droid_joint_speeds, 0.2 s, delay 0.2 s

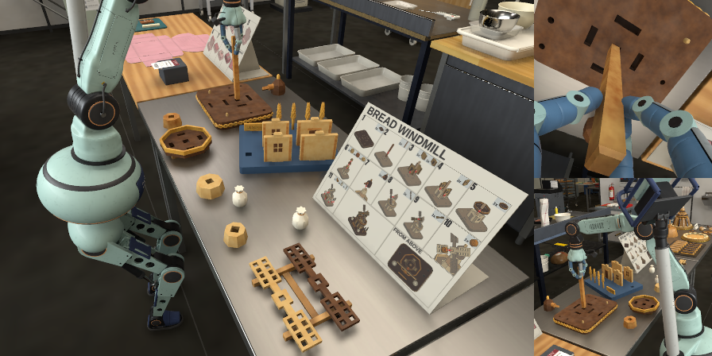R joints -28 15 75 -3 82 -72, 445 231 233, -2 2 -100, -18 98 2, 10, tips 0 -27 146, 5 1 148, -6 2 147. Torso joints 230. Base. Camera 229 -1127 690, 19 77 -61, 97 -24 0

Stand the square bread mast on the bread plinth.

[0.00, 0.00, 0.04, 0.00, -0.04, 0.00, 1.00, 0.000, 0.000, 0.000, 0.000, 0.000, 0.000, 0.000, 0.000, 0.000, 0.000, 0.000, 0.000, 0.00]
